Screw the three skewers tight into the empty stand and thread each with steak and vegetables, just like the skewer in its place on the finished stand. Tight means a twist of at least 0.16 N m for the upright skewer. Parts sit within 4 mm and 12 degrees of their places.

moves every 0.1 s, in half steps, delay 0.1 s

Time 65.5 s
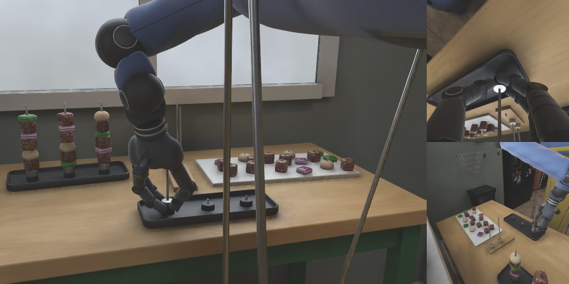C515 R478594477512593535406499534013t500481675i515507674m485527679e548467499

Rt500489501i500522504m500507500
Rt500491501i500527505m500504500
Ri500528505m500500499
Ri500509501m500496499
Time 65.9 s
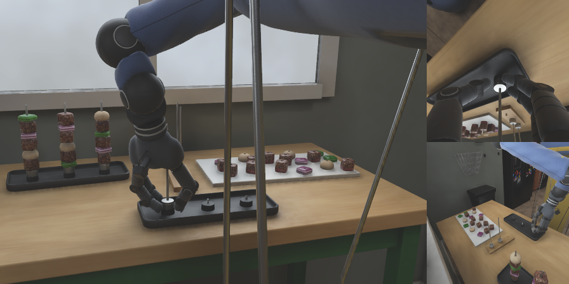C515 R478594478512593536406499534036t500471676i515528677m485533679e548466499

R499492494i500498500e492488501
R499476492i500494500e481462506
R497454494m500499500e470428512
R494430501e458388516
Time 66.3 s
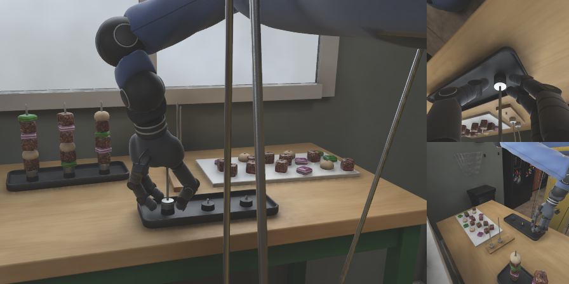C515 R478591477512593536406499534036t500471676i515530678m485529678e544458501

R497412507496502501500e471374522
R505402513488502502500e521390537
R514410530479500506500i500499500m500499500e577412553
R522436551467496510500e611414559
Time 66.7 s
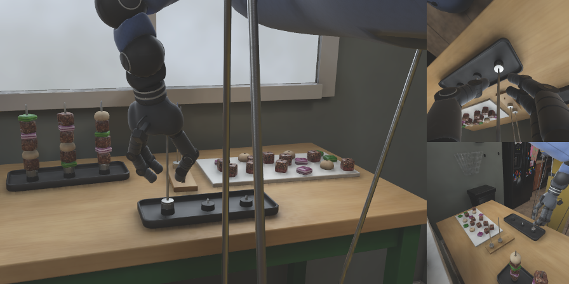C515 R478572479510594532406499534036t500470676i515529678m485529678e547434508

R526460564459492512500e628426555
R524474563479478506500t500503500i500498500m500498500e592448536
R521486557514462497500t500511497i500492498m500493498e518458509
R515498546540452495500t500502500i500499500m500499500e468466494
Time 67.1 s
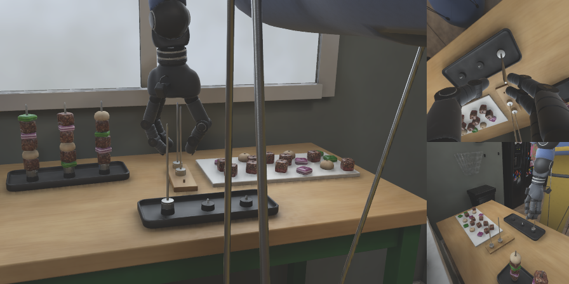C515 R484565492503599516402499522033t500472676i515527678m485527678e562420515

R512502543552448496500t500508497i500493498m500493498e459476487
R518510539555448502500t500498502i500500501m500499501e467494488
R522512543556448508500t500505499i500496499m500496499e481504495
R523516536549454509500t500498502i500500501m500500501e498518500
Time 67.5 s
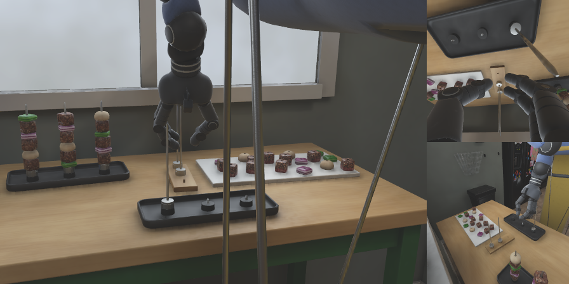C515 R487566503491586550401499483022t500478675i515523677m485522677e555417512

R516510530537466511500t500505498i500496499m500496499e507512505
R510508522529472511500t500498501i500502501m500502501e516506507
R510508519527474511500i500501501m500502501e524504510
R509506515522478510500t500498501i500501501m500501501e534504510
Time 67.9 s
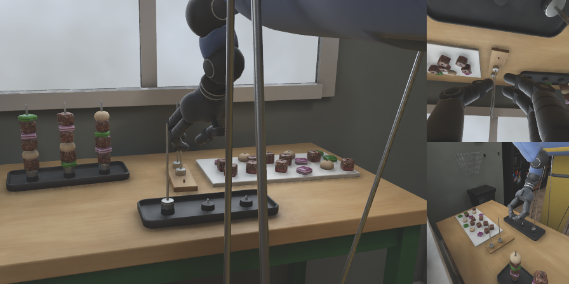C515 R489568510470569566409500458019t500479675i515521677m485521677e558419514

R508504509514486508500t500504499i500496499m500497499e539504513
R505500505507490507500t500502500i500498500m500499500e543502512
R502504500505492505500t500506499i500495499m500496499e550512515
R499506496505492505500t500497501i500502501m500501501e568528518
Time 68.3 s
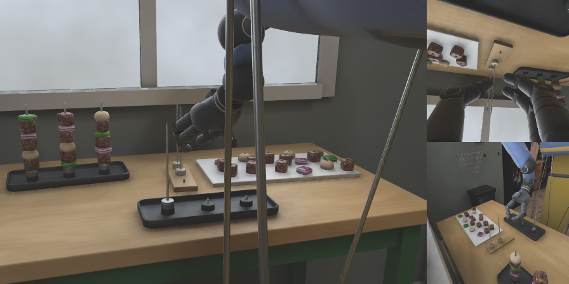C515 R490569513460561568414500450017t500480675i515520677m485521677e571424517

R502500502507492507500e578532514
R502502502505490507500i500503501e575542508
R500500500505490507500e565546502
R503498504507490507500e558556497
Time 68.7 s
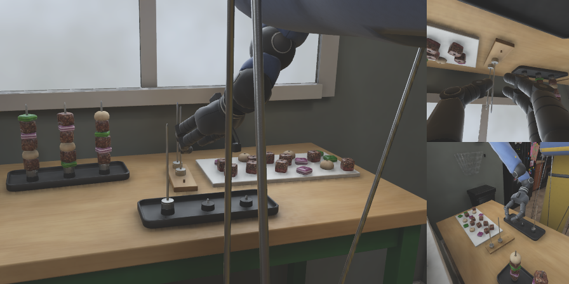C515 R491570514455558568416500445021t500478676i515521678m485521678e592437519

R503496507509492506500e540546495
R503500507509492506500e523536494
R501502508510490508500e515534493
R501502508510492508500e513528493
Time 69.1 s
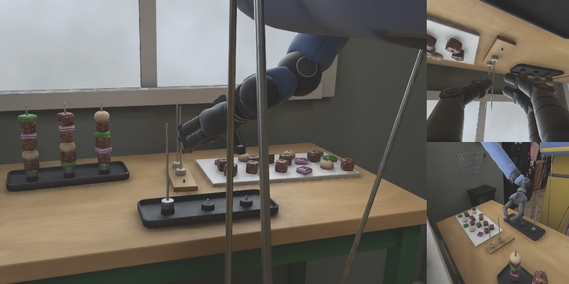C515 R492570515450553569419500441021t500477676i515522678m485521678e601446518

R503502506507492507500e511526494
R505502505509492506500i500499500e515528493
R507506515515482514500m500499500e536554485
R511512526522472522500e559574477
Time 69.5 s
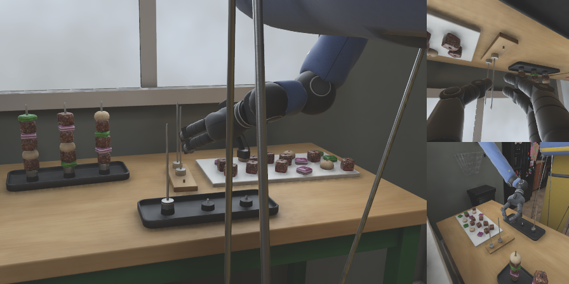C515 R492571518442546567424500435021t500477676i515521678m485521678e606454516

R518514533528466527500t500501500i500499500m500498500e564578472
R518514539529462533500t500503499i500497499m500497499e560572471
R514518540527458538500t500501500i500499500m500499500e543576468
R504516534522466530500e529570468
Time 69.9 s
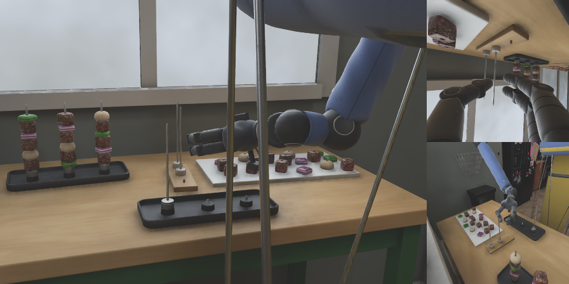C515 R494573525419520556443499418018t500479676i515519678m485519678e617468510

R490512524514478520500e519558472
R483508517506490509500e514542479
R484506511503496504500e512528486
R489500504e510518490
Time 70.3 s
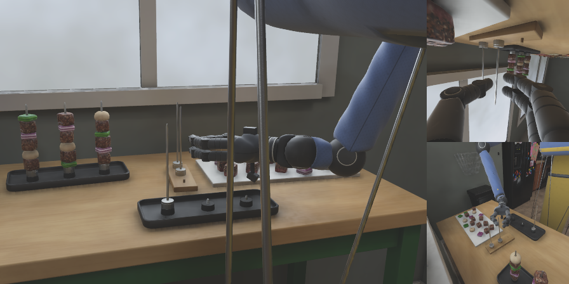C515 R492576530411505545455500410018t500479676i515520678m485519678e620477506

R492498501e513514492
R496500501e517512491
R498500498e517512491
Re511508494
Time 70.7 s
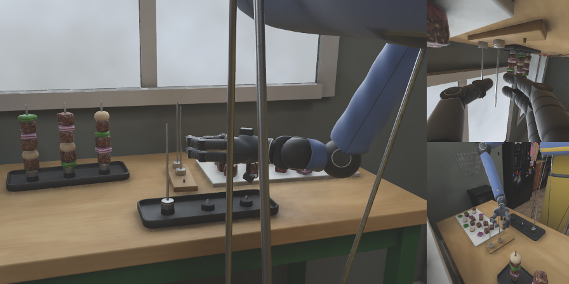C515 R491576531410504544456500410018t500479676i515520678m485519678e623480504

hold
hold
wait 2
R500496498
R500496500
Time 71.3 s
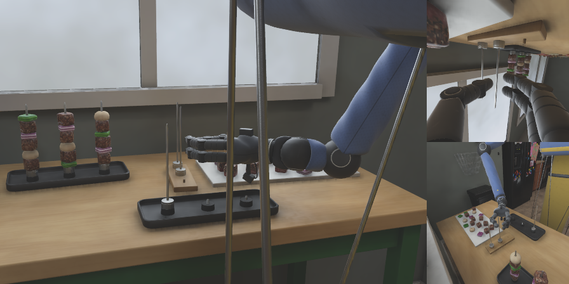C515 R491576531410505544456500410018t500479676i515520678m485519678e624480504

hold
hold
R487496505e507512493
R474496513e512520488
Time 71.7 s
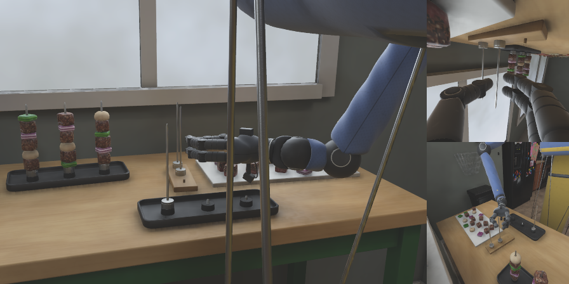C515 R489576532410504544456500410018t500479676i515520678m485519678e625481503

R470498516e510524486
R470498516e505524485
R474498511e504520487
R481496508e502514491
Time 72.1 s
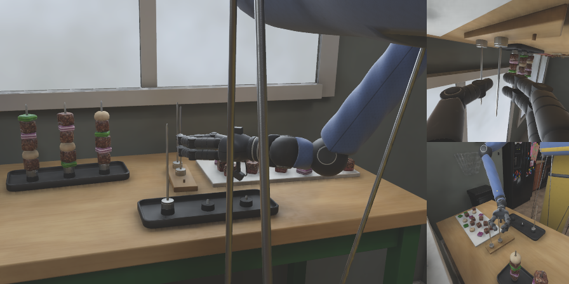C515 R483576536410504544456500410018t500479676i515520678m485519678e626485500

R490498502e501508496
hold
hold
Rt500503500i500496500m500496500
Rt500504500i500495500m500495500
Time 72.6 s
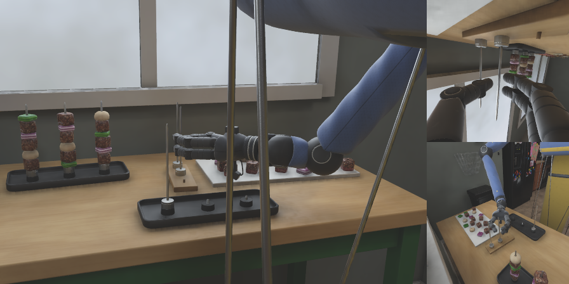C515 R482576537410504544456500410017t500479676i515519678m485519678e626486500

Rt500504500i500495500
Rt500504500i500495500m500495500
Rt500504500i500495500m500495500
Rt500504500i500495500m500495500
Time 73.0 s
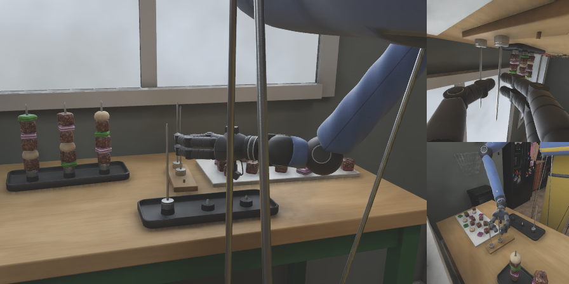C515 R482576537410505544456500410006t500484676i515513678m485513678e626486500

Rt500504500i500494500m500495500
Rt500501501i500499500m500495500
Rt500502499i500497498m500499499
Rt500505497i500496497m500497498
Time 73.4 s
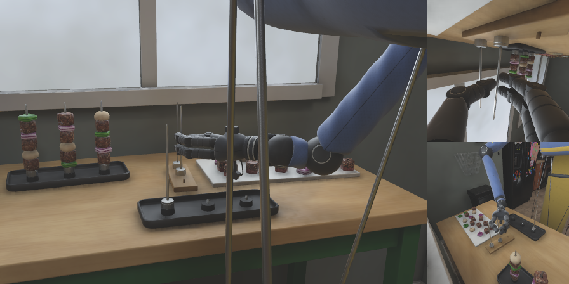C515 R482576537410505544456500410002t500485677i515511679m485510679e626486500

Rt500508496i500494497m500496497
R500494498
Ri500494498m500495498
R499492496
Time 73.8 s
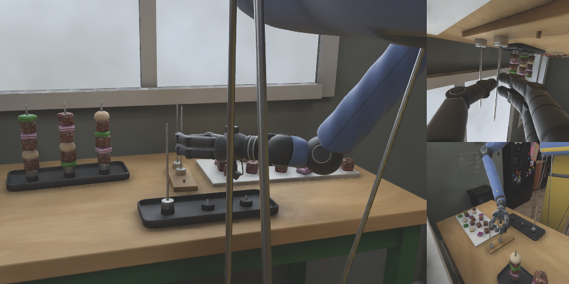C515 R482576537410505544456500410001t500487676i515510678m485510677e627486500

hold
R500492498
R500492498
hold
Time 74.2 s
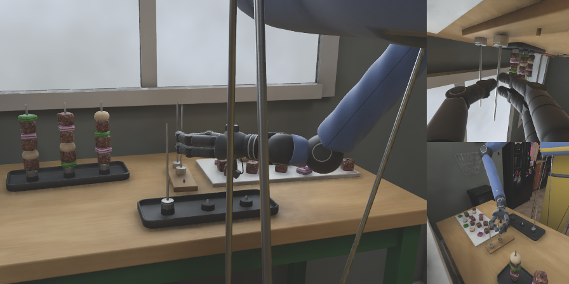C515 R482575537410505544456500410001t500487676i515510678m485509677e627485500

hold
R498484498
R499474496
R504470487
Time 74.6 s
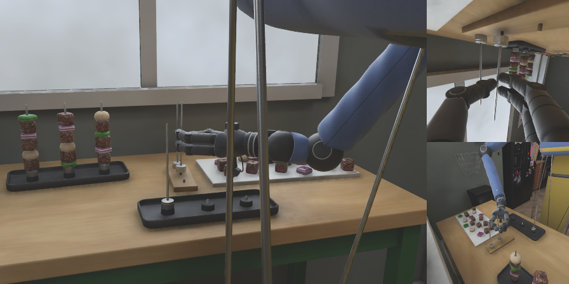C515 R482572536411505544456500410001t500487676i515510678m485510677e628484501

R509472472e531498494
R519480448e545512481
R526490424e543516480
R531494415500500500500e536514483
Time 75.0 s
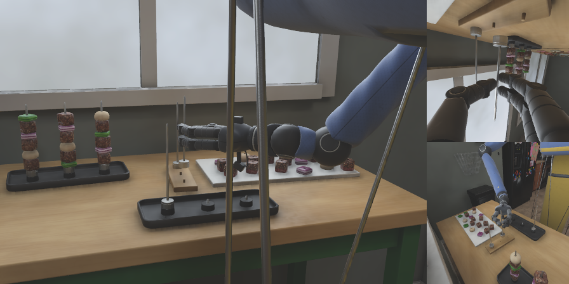C515 R486569526411505545455500411001t500487676i515510678m485510678e637484499

R530494413e530514484
R530494413e529516480
R528492409e527516481
R530492409e530520476
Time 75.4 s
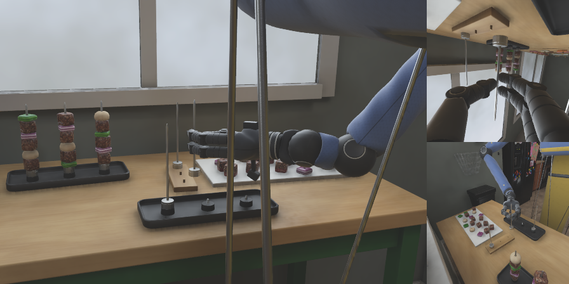C515 R493568507411506545455500411001t500487676i515510678m485510678e643487495

R532494411e550534460
R530494419e547532459
R525496428e529524470
R517506450
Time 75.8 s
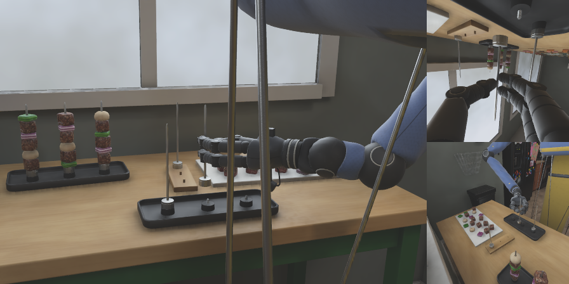C515 R500567490411505545455500411001t500487676i515510678m485510678e651493487

R509518470
R501516486
R500512492
R501508496
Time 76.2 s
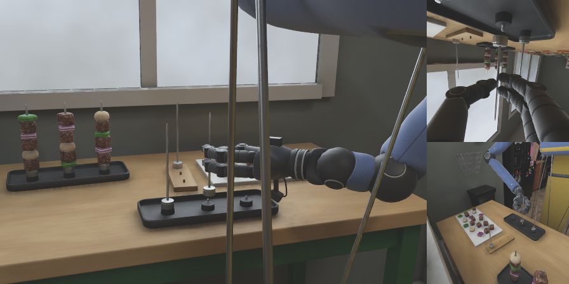C515 R501571486411505545455500410001t500487676i515510678m485510678e651497485

R499504496
hold
hold
hold
R500498498
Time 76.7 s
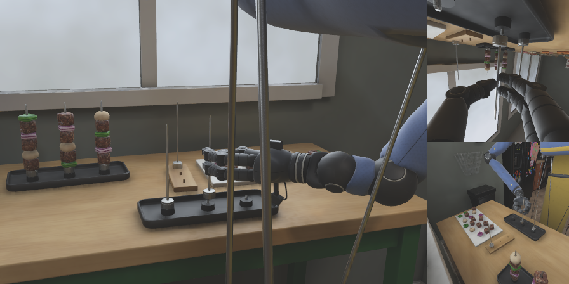C515 R501572485411505545455500410001t500487676i515510678m485510678e651497485

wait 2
R497500496
R495500495
hold
R497498494
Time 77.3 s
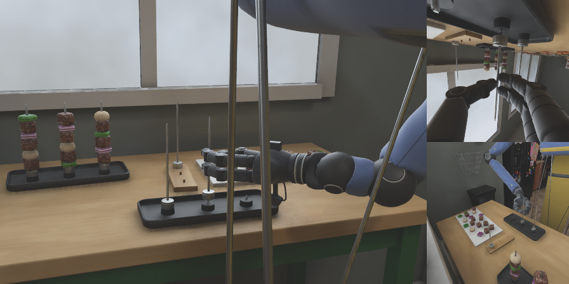C515 R501572485411505545455500410001t500487676i515510678m485510678e651498484

R497500496
R497502496
R500502498
R500502498
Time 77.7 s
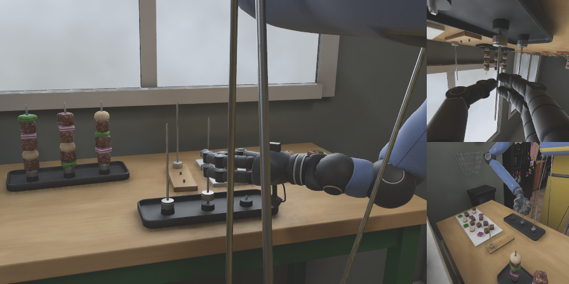C515 R501573485411505545455500410001t500487676i515510678m485510678e651498484

hold
R497500496
hold
hold
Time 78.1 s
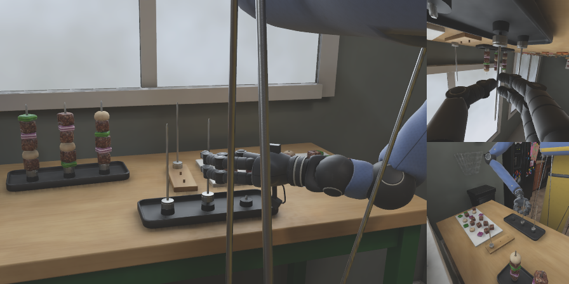C515 R500573485411505545455500410001t500487676i515510678m485510678e650499484

R500498498
hold
hold
hold
hold
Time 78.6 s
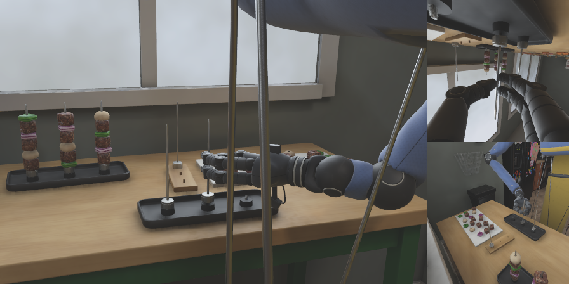C515 R500573485411505545455500410001t500487676i515510678m485510678e650499484

R499500496
R499502496
R498502498
R498500498
hold
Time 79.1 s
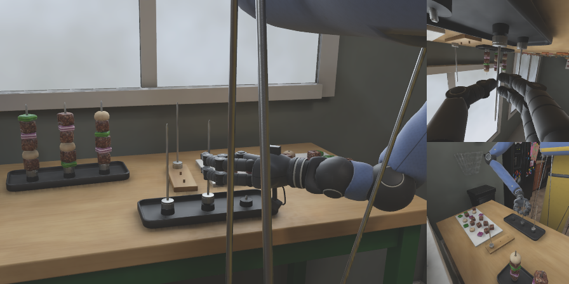C515 R501574485411505545455500410000t500487676i515510678m485510678e650499484

hold
R500500498500500498500t500505498i500497499m500497499
Rt500502500i500499500m500499500
Rt500499500i500501500m500501500
Rt500498500i500502500m500502500
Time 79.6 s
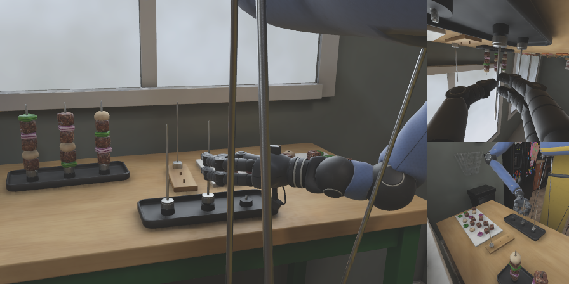C515 R501574485411505544455500410002t500486676i515511678m485511678e650499484

Rt500497500i500503500m500503500
Rt500496500i500504500m500504500
Rt500488500i500513500m500513500
Rt500488500i500514500m500514500
Rm500512500
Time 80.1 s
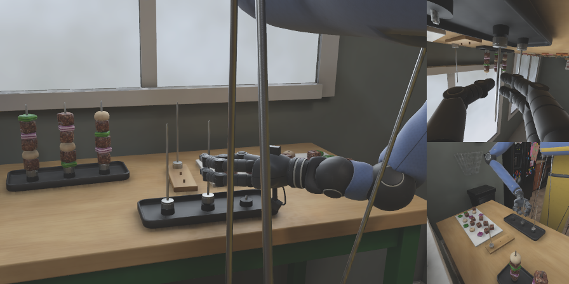C515 R501574485411506544455500410018t500478676i515519678m485518678e650499484

Ri500506500
hold
hold
R497496496500498498500
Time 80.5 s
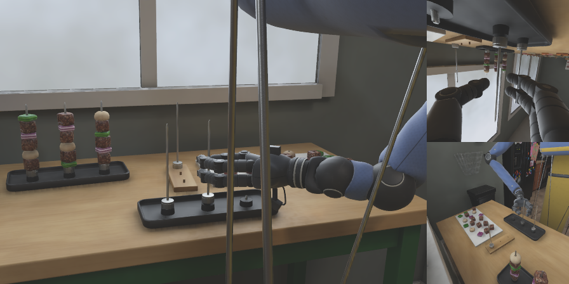C515 R501574485411506545455500410033t500472676i515527678m485527678e650499484

R498494498496494489500
R498494500490486479500e533438533
R501498504489470474500e553416535
R501504504491458471500e561408531
